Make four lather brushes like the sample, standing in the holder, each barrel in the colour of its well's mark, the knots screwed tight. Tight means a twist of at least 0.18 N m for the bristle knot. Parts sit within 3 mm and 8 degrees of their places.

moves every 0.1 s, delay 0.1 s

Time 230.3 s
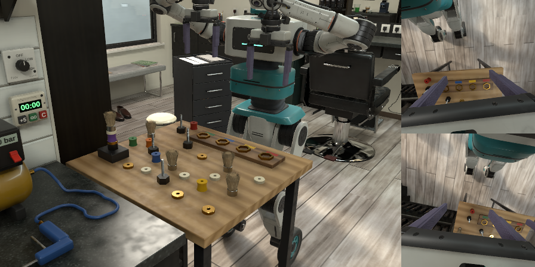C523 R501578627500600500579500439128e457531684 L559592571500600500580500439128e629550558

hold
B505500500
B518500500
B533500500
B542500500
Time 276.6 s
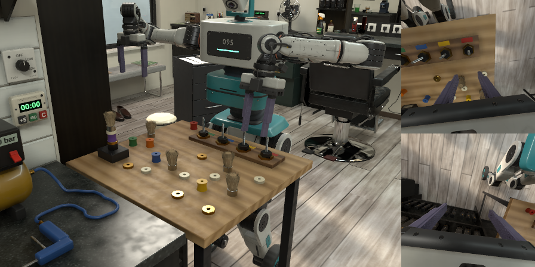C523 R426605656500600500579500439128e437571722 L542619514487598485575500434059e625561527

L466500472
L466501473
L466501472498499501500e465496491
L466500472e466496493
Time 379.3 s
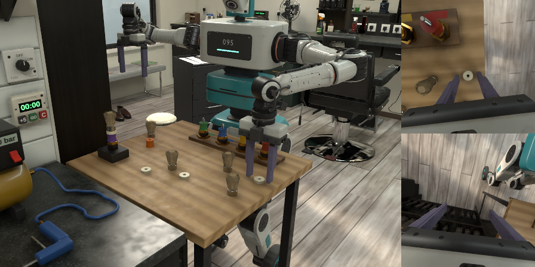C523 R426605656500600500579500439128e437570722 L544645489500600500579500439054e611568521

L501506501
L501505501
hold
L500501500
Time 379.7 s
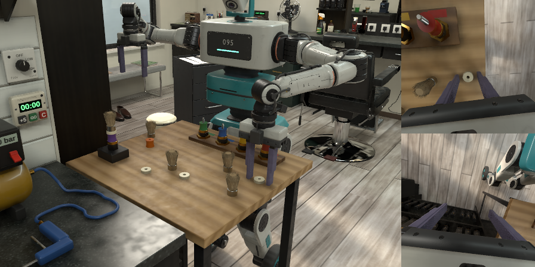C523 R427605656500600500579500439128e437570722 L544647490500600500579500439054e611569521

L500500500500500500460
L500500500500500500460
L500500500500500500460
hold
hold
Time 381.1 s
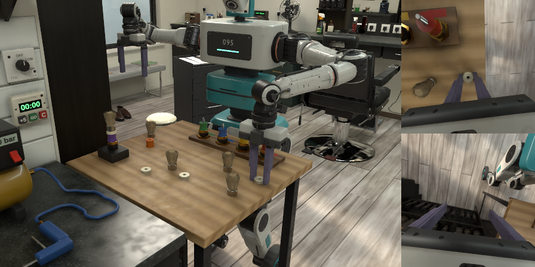C523 R426605656500600500579500439128e437570722 L544647490500600500579500439032e611569521

L500477501
L501469501
L501461502
L501457504
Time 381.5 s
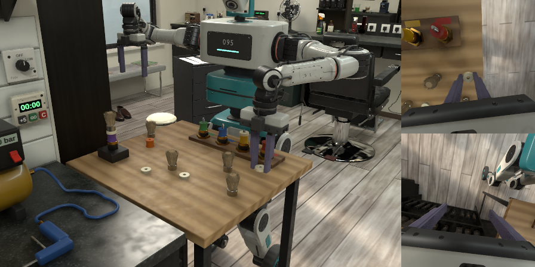C523 R426605656500600500579500439128e437570722 L544635490500600500579500439032e613566522

L503462514e506485503
L507472525500501499500
L511485535500502499500
L514494542501503500500
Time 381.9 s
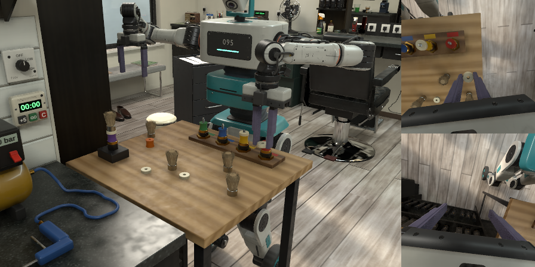C523 R426605656500600500579500439128e437570722 L546621498500600499579499438032e616560523

L513499545501503500500
L511500545501503500500
L510502540
L509505531502502500500
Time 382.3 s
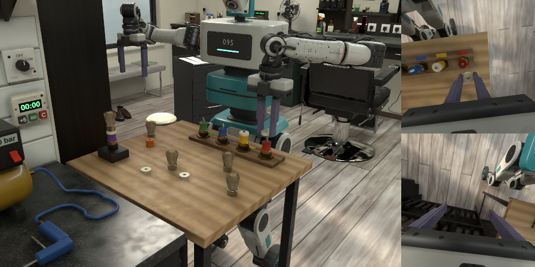C523 R426605656500600500579500439128e437570722 L552620517500600498576499435032e625561527

L506509518
L502511507
L500507501
L500502500
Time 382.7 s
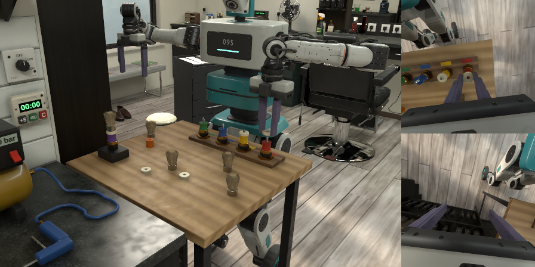C523 R427605656500600500579500439128e437570722 L554623524500600500575500434032e629563529

hold
hold
L500503499
L499506498
hold
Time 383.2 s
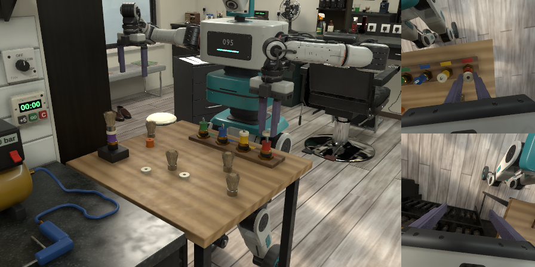C523 R426605656500600500579500439128e437570722 L554624524500600500575500434032e629563529

hold
L500500500
hold
hold
L500502500
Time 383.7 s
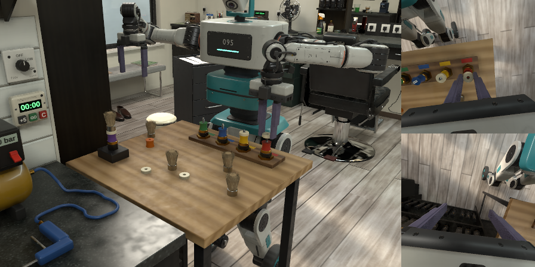C523 R427605656500600500579500439128e437570722 L554625523500600500575500434032e629563529

L500503501e499497500
Re500502499 L500504501
L500505500
L500505500
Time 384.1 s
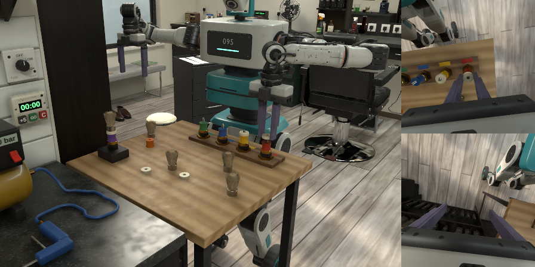C523 R427605656500600500579500439128e437570722 L554627524500600500575500434032e629563529

L500503500
L500502500
hold
hold
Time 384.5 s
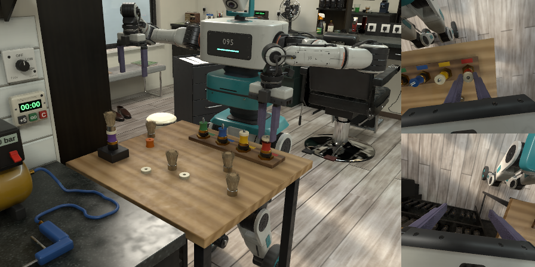C523 R426605656500600500579500439128e437571722 L554628524500600500575500434032e629564529

hold
L500502501
L500503501
L500504500
L499504499
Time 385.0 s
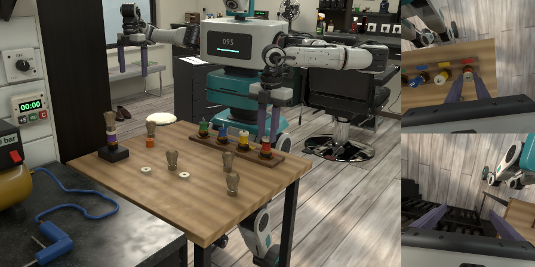C523 R427605656500600500579500439128e437571722 L554629524500600500575500434032e629564529

hold
hold
L500500500500500500523
hold
hold
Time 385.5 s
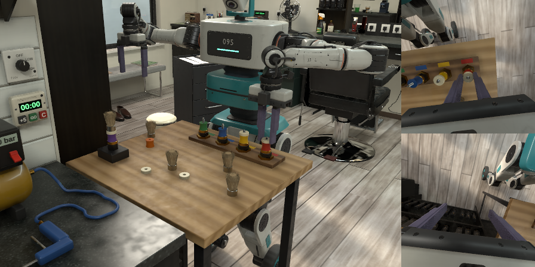C523 R427605656500600500579500439128e437571722 L554630524500600500575500434032e629564529

hold
hold
hold
L500495500
L498489500
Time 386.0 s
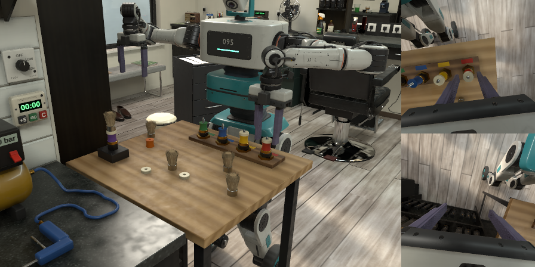C523 R426605656500600500579500439128e437571722 L554630524500600500575500434055e629564529

L493481497500498500500
L485476493500496500500
L474483488500493500500
L465494484500490499500e464490485
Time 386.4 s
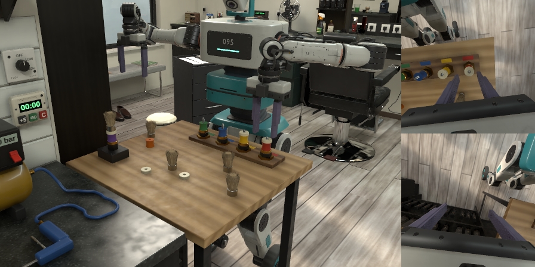C523 R427605656500600500579500439128e437571722 L550622522500600500577500436055e625562527

L460501482500488500500
L458502482499488500500
L459502482499488500500
L458501483499488501500
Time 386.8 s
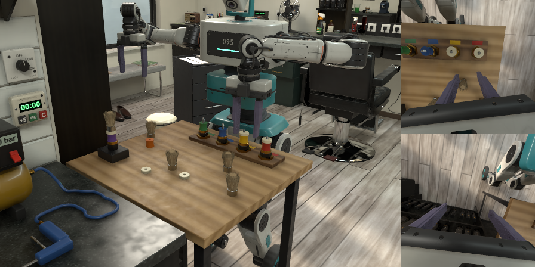C523 R427605656500600500579500439128e437571722 L534621515501600500587499450055e608559521

L458501483499489501500
L458501483499489501500e458495499
L457501483499488501500
L457500484499488501500
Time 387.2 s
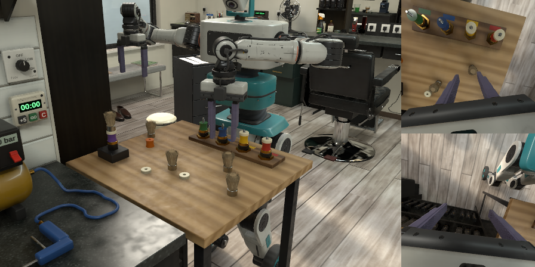C523 R427605656500600500579500439128e437571722 L515621508501600500594499466055e589558519

L459500484499488501500
L460503483499489501500
L464509483499489501500
L470517484499491500500
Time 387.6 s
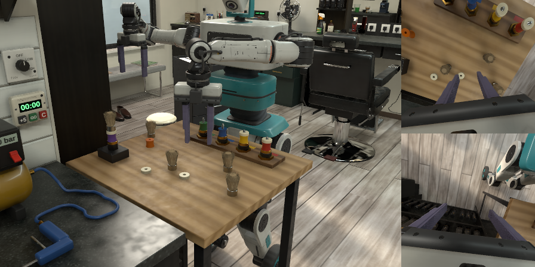C523 R427605656500600500579500439128e437571722 L497621501501600500599499484055e568558522

L483530489499495500500
L496540495e496517500
L501541498e503516498
L500534498
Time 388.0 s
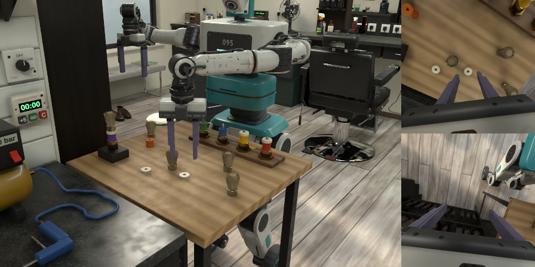C523 R426605656500600500579500439128e437571722 L489633496501600500600499492055e557564525

L499524499
L499513499
L500506500
hold
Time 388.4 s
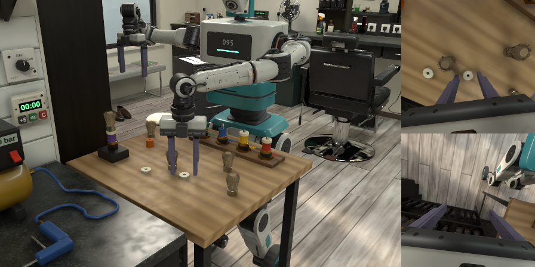C523 R426605656500600500579500439128e437571722 L489644496501600500600499492055e557569525

L500500500
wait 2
L500502500
L500503500
L500505500
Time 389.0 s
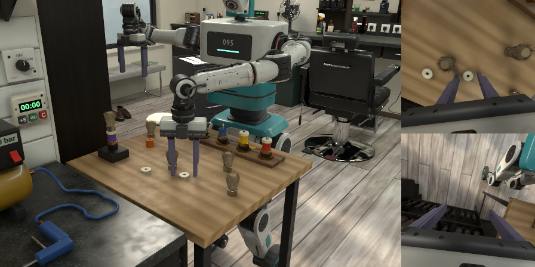C523 R427605656500600500579500439128e437571722 L489645496501600500600499492055e557570525

L501505500
hold
hold
hold
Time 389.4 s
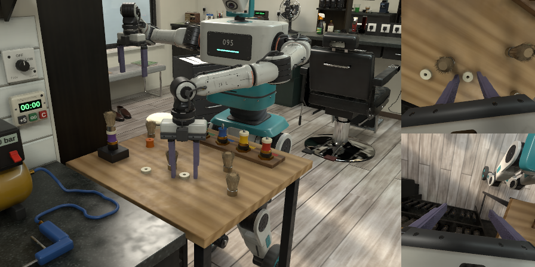C523 R426605656500600500579500439128e437571722 L489647496501600500600499492055e557571525

L500500500500500500460
L500500500500500500460
L500500500500500500460
hold
L500500500500500500466
hold
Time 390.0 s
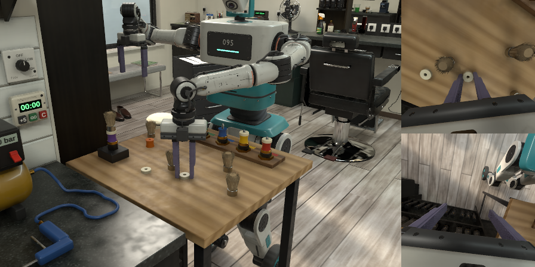C523 R426605656500600500579500439128e437571722 L489647496501600500600499492031e557571525

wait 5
L499495500
L499488500
L499478500
L500470500
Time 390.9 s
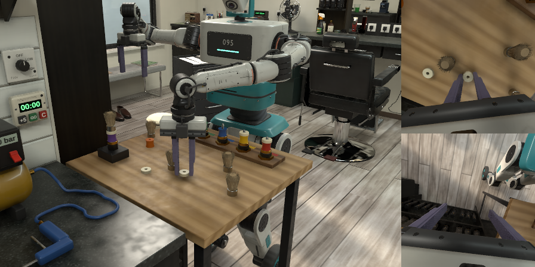C523 R426605656500600500579500439128e437571722 L489643496501600500600499492031e557570525

L499461501
L500458503
L505462512501503500500e510478498
L512470522501507500500
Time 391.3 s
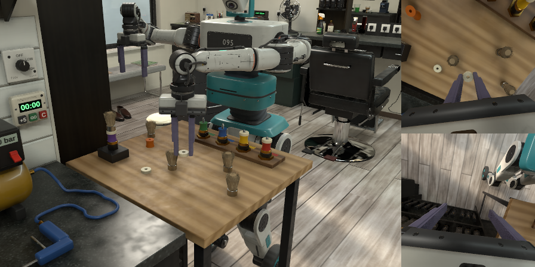C523 R426605656500600500579500439128e437571722 L489626497500600500600500492031e558562525

L519483531500510500500
L522495537500512500500
L523500541501513499500
L524501542502514499500e526497495
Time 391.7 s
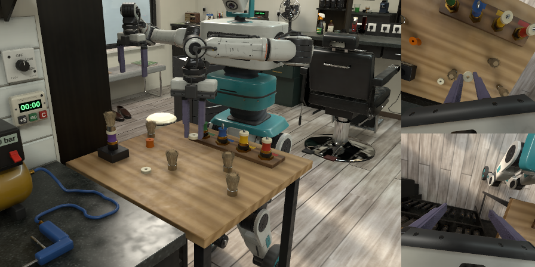C523 R427605656500600500579500439128e437571722 L497620511500600498597500476031e570557522

L524500542502514499500
L523499542501513499500
L521499542501513499500
L520500542501513500500
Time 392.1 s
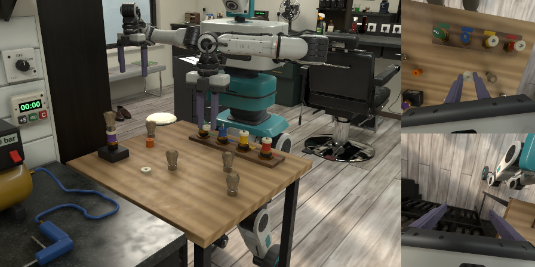C523 R427605656500600500579500439128e437572722 L507620529500600499590499456031e580556520

L520500542501513500500
L519501540501513499500e505497500
L518503535501512499500e503497500
L516505529501509499500
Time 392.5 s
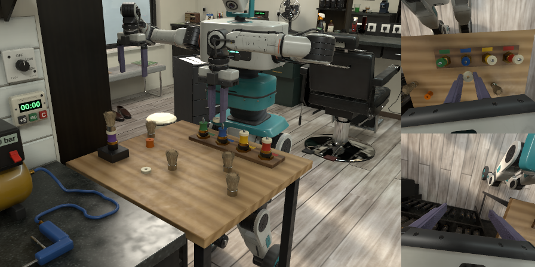C523 R427605656500600500579500439128e437571722 L515620545500600499581499441031e585555519

L510508518501505500500
L504510507501502500500
L501507501
hold
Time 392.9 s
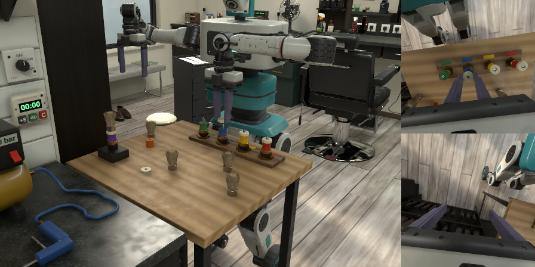C523 R427605656500600500579500439128e437571722 L520623553500600499575499434031e586556519

hold
L501502500
L502503500
hold
L500501500
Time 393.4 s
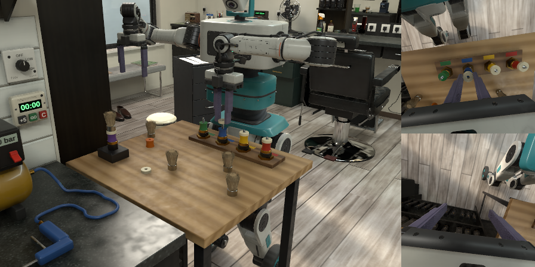C523 R426605656500600500579500439128e437571722 L520624553500600500575500434031e586557519

hold
hold
L501502500
L501504500
L501505500
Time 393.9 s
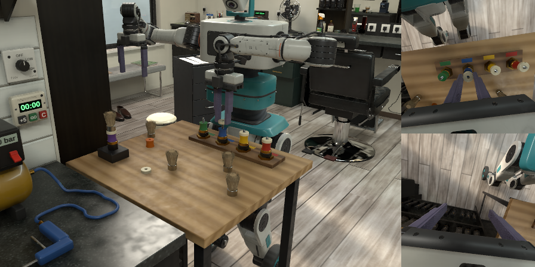C523 R426605656500600500579500439128e437571722 L520625553500600500575500434031e587557519

L500505500
L500504500
L500504500
hold
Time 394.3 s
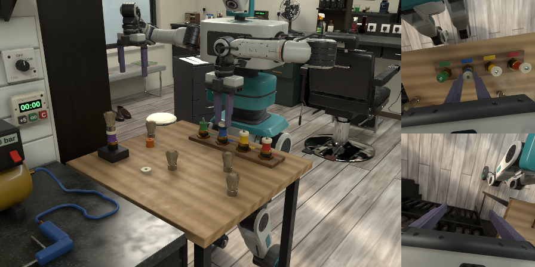C523 R426605656500600500579500439128e437571722 L520627553500600500575500434031e587558519

hold
hold
L500502499
L500504499
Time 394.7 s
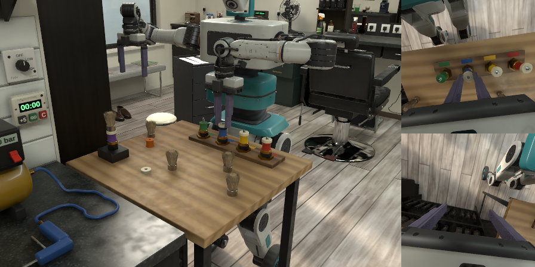C523 R426605656500600500579500439128e437571722 L520627553500600500575500434031e587559519

L500504500
L500504500
L500503500
hold
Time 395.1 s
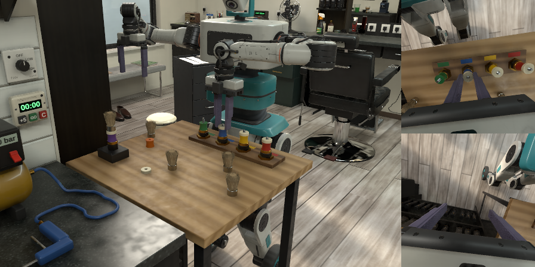C523 R426605656500600500579500439128e437571722 L520629553500600500575499434031e587560519

hold
L500500500500500500523
hold
hold
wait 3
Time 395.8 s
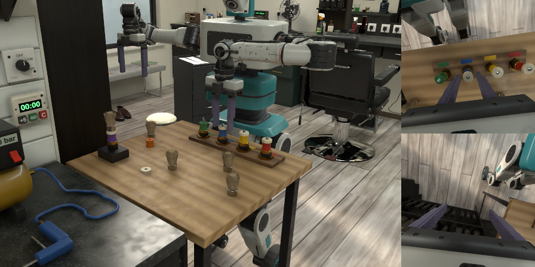C523 R426605656500600500579500439128e437571722 L520629553500600500575499434055e587560519

hold
hold
L500496500
L499490500
L495482496500501500500
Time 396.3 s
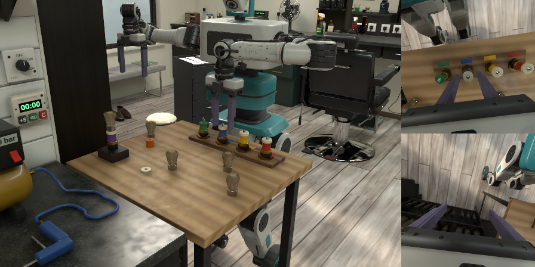C523 R426605656500600500579500439128e437571722 L520628553500600500575500434054e587559519

L488478491499502501500
L478485482499503501500
L470494475498503501500e483496502
L466500472498503502500e481498502
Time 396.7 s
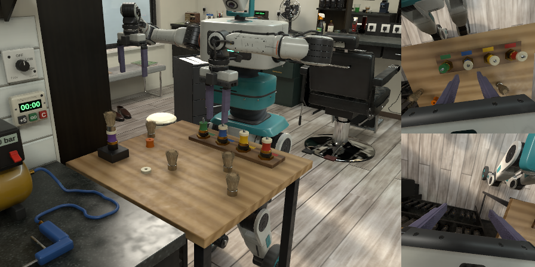C523 R427605656500600500579500439128e437571722 L513621547499600499573500432054e584556519

L465501472498504502500e480500503
L466500471498504502500
L465499470497504503500
L464499470497504503500
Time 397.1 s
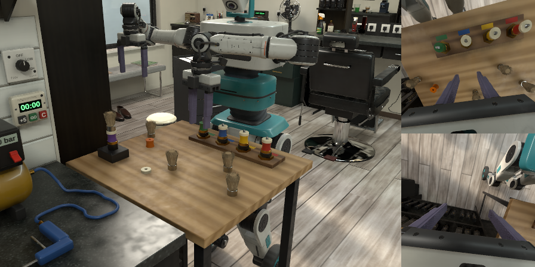C523 R426605656500600500579500439128e437572722 L498621535497600496569500428054e575556521

L464501472497504503500
L463501474498504503500
L463500474497504503500e472499510
L464500472497504503500
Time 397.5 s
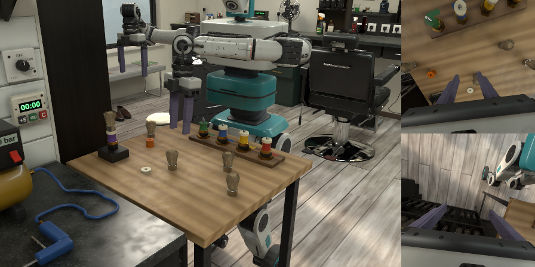C523 R426605656500600500579500439128e437571722 L482621523493600494565500424054e563558524

L465499471497504503500
L464501472498504503500
L464502473498504503500
L468509476497503503500
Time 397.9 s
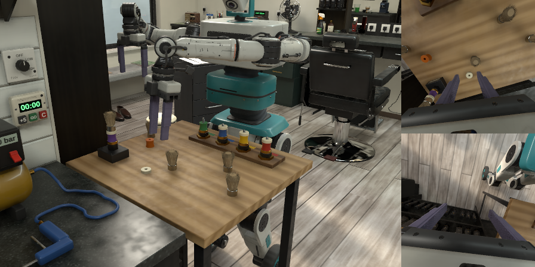C523 R427605656500600500579500439128e437571722 L468621512490599493560500420054e549559530

L473519481497503502500
L484531489
L494539496
L498538497
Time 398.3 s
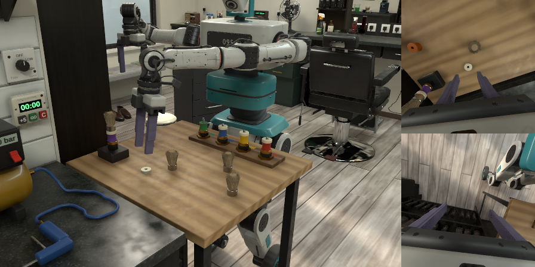C523 R426605656500600500579500439128e437571722 L458629505488599491557500418054e535564541

L499532498
L499523499
L499514499
L500506500
